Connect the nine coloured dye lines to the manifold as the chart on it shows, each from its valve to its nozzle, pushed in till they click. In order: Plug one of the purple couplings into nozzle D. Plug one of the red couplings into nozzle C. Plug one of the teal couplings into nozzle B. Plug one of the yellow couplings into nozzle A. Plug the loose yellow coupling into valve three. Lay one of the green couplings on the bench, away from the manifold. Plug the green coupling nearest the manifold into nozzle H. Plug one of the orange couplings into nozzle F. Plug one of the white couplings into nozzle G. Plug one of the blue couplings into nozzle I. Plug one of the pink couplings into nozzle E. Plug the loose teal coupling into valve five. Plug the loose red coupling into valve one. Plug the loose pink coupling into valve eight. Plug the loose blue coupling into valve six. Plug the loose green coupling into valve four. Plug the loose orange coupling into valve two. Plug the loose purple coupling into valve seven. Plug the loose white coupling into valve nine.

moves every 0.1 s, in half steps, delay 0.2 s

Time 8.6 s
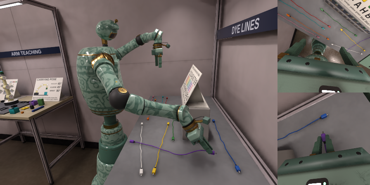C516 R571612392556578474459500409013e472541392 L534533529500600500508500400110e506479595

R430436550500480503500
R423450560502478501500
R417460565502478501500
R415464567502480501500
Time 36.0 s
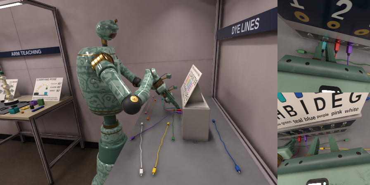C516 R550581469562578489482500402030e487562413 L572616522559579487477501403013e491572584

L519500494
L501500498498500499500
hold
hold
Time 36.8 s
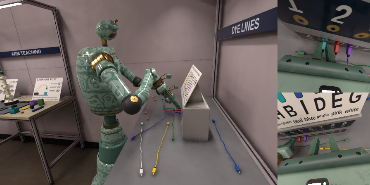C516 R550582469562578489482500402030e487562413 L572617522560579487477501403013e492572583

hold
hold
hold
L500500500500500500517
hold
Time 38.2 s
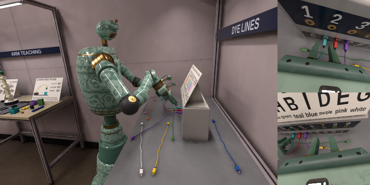C516 R550586470562578499499500400030e482560407 L566607527559579482470500405030e488573596

R492524511500460500500 L463468580500538503500
R490518510500462500500 L462466581499538502500e473456610
R492512511501462498500 L462464581499538502500
R492508511503462500500 L460466580500538500500
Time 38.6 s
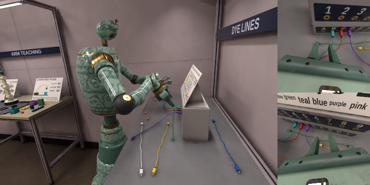C516 R548592473559579518530499405030e478556401 L557598545551579465444500417030e482567619

R490508510502462501500 L460466580500538500500
R490506510500460500500 L459466582499538502500
R490506510500460500500 L461464583499538502500
R490510510500462500500 L461464583499538502500
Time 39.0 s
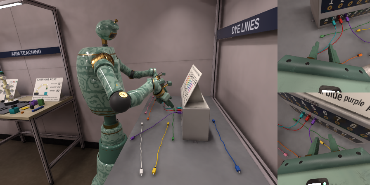C516 R546594475552578534556500417030e476551397 L549592562540579453424501435030e474556637

R491522508500462500500 L461464583499538502500
R490534510500462500500 L463466577499536502500
R488548509500462500500 L468472563500530500500
R488558509500462500500 L478482543500522500500
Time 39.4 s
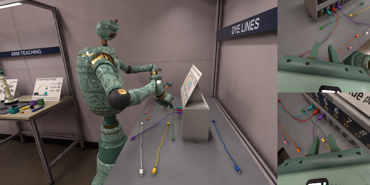C516 R545597477542579546574500433030e476549396 L542585577528579445411500455030e465545649

R490562507500460500500 L490490523
R491558506500462500500 L497496508
R492546504500470500500
R493532502498480499500
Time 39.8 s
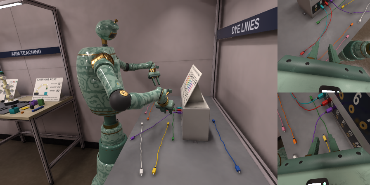C516 R543610479527579556590500456030e477552399 L538582585521578442406501467030e462542651

R496514502
R497504500500498500500
hold
hold
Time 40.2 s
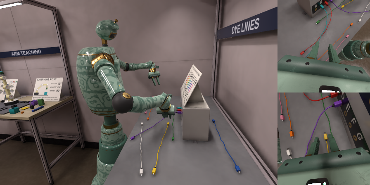C516 R542615479520579558595500468030e478554401 L538582585521578442406501467030e462542651

R503514502
R505530506
R506548509
R507554510
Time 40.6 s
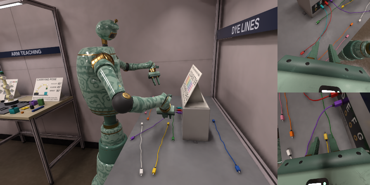C516 R542617480520579558595500468030e478556402 L538582585521578442406501467030e462542651

R506546509500500497500
R502532507
R500516503498502499500
hold
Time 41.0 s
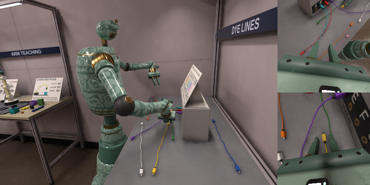C516 R543628482520579558595500468030e479561406 L538582585521579442406500467030e462542651

hold
hold
hold
R500498500500500500470
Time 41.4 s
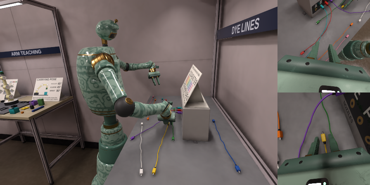C516 R543629482521579558594499467030e479562407 L538582585521578442406500467030e462542651

hold
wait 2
R498496499
R496474492500502500500
R496448485500506500500
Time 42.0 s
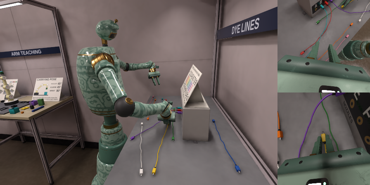C516 R543628482521579558594500467013e479561407 L538582585521578442406500467030e462542651

R493422480500508500500
R493410482502512501500
R502420507502522501500
R511440536502530501500
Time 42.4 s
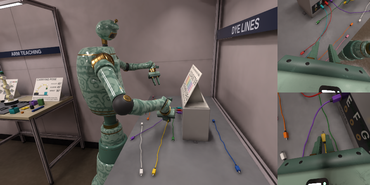C516 R542617479524579556593499462013e477553400 L538582585521578442406500467030e462542651

R518458556500534500500
R520466560500536500500
R520468560500538500500
R520470560500538500500
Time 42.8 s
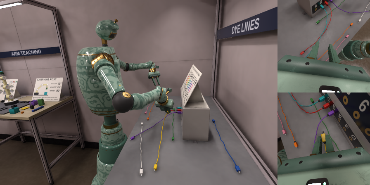C516 R546604488537579549580500440013e481556404 L538582585521579442406500467030e462542651

R520472560500538500500
R520476560500538500500
R520476560500538500500
R519476559500538500500
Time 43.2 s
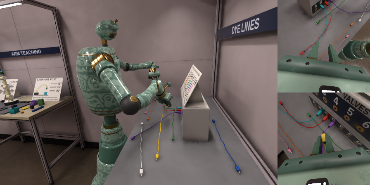C516 R550598500549579538561500421013e488565417 L538582585521579442406500467030e462542651

R519476559500538500500
R519480559500538500500
R519490559500538500500
R517502558500538500500
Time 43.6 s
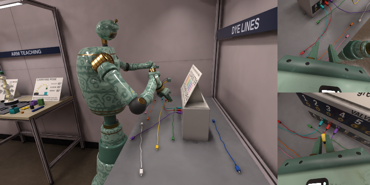C516 R554594511556579525541500409013e496571436 L538582585521579442406501467030e462542651

R514530558500536500500
R514552558500536500500
R516566559502538501500e495508591
R518568556502536501500e499500589
